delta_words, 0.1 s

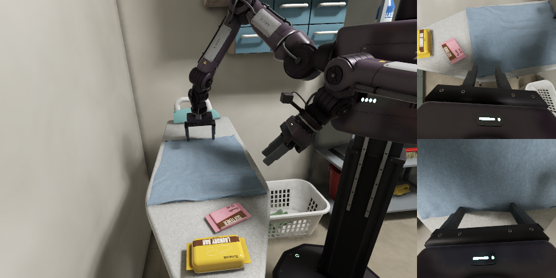R -53 375 906, -1 99 16, -100 0 -9, 106. L 153 279 519, -66 74 12, 18 0 98, 40. Camera 1269, -2 39 92, 100 4 0

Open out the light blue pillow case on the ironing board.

R left 4 down 1 away 39 tipaway 3 L right 0
